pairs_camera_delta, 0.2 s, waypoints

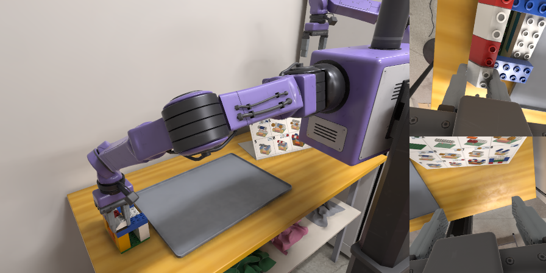R 474 -366 1143, 2 90 43, 88 -21 42, 94. L -242 246 739, 1 90 43, 77 -28 57, 31. Base. Camera 640, -2 -90 -43

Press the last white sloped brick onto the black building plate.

R: position x=-1 y=+0 z=+0 | L: position x=+0 y=+3 z=+2 rotation rx=-0.1 ry=-0.6 rz=-0.6 grip=-31 | base forward=+1 left=+0 turn_left=+0.0
